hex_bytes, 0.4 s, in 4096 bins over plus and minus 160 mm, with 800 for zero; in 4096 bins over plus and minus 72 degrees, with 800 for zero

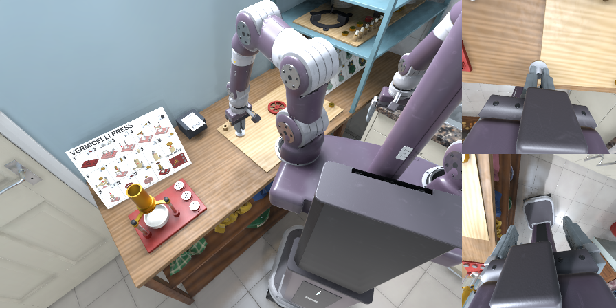R 475 684 625, 0 100 0, 91 0 -42, 94. L -52 745 703, -6 99 11, 83 -1 56, 13. Base. Camera 948, -9 79 60, 99 12 0

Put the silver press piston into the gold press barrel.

8008008008008008000007DF38A6CC83B7FC63AF0B800800800
